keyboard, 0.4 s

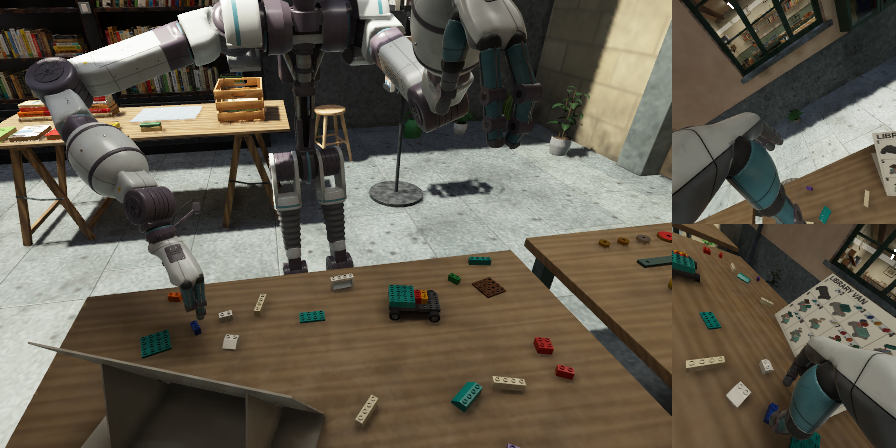R -337 640 700, 0 100 0, 57 0 -82, 28, tips 22 24 153, 22 91 155, 9 54 92. L 176 149 522, 0 100 0, -27 0 96, 119, tips 21 14 152, 30 -130 154, 6 -130 154. Base. Camera 723, 0 52 86, 100 1 0

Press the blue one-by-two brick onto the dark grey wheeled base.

R> a4 f19 s1 x1
